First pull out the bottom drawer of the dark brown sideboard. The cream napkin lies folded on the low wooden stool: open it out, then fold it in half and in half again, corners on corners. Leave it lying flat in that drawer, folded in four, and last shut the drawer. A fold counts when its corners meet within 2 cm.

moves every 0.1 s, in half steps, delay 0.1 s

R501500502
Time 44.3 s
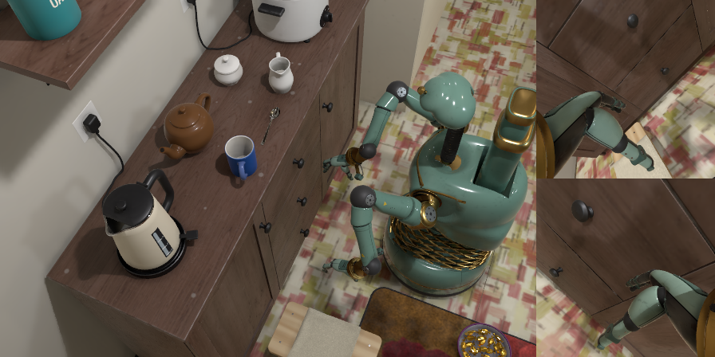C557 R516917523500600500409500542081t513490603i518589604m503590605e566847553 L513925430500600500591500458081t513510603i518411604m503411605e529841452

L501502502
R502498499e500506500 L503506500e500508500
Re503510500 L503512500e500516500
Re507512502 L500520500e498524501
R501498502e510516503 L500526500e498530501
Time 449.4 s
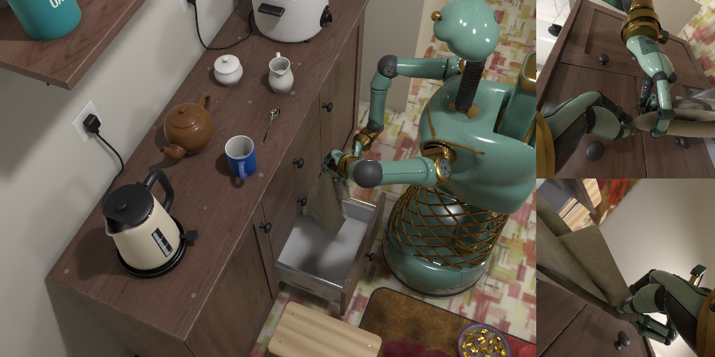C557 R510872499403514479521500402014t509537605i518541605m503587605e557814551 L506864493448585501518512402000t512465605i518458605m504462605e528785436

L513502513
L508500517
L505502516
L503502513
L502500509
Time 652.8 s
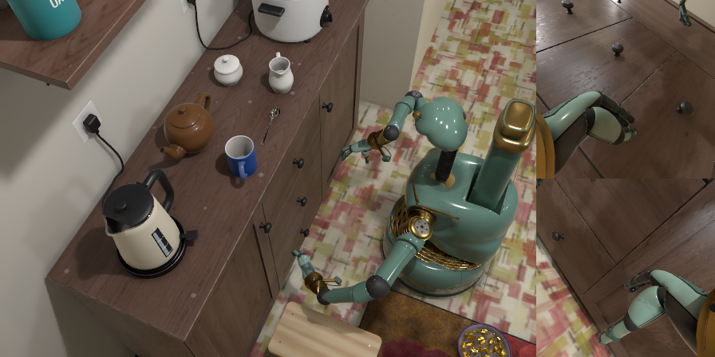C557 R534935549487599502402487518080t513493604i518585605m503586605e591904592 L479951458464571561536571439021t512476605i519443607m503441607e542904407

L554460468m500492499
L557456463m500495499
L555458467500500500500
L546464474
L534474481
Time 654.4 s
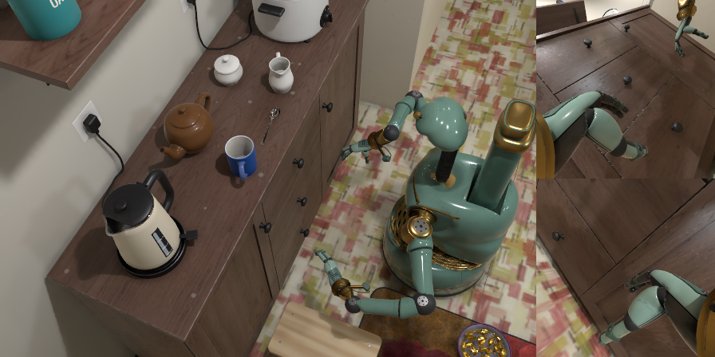C557 R534935549487599502402487518080t513493604i518585605m503586605e591904592 L499937446465570562535571439060t512497604i518424605m503424605e572911398

done
